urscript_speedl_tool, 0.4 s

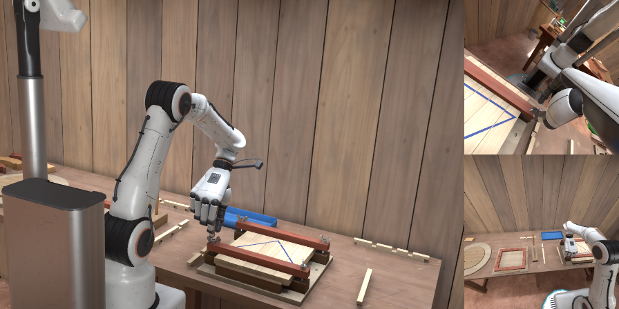R -18 653 1436, 0 100 0, -40 0 -91, 8, tips 21 45 177, 22 88 178, 9 61 106, -14 57 94, -30 55 85. Base. Camera 790, 2 27 96, 100 -6 0

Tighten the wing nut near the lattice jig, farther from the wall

speedl(in_tool([-0.001, 0.001, 0.009, 0.00, 0.00, 0.00]), a=5)
rq_move(240)
set_thumb([0.000, 0.000, 0.000])
set_index([0.000, 0.000, 0.000])
set_middle([0.000, 0.000, 0.000])
set_ring([0.000, 0.000, 0.000])
set_little([0.000, 0.000, 0.000])
set_base([0.000, 0.000, 0.000])
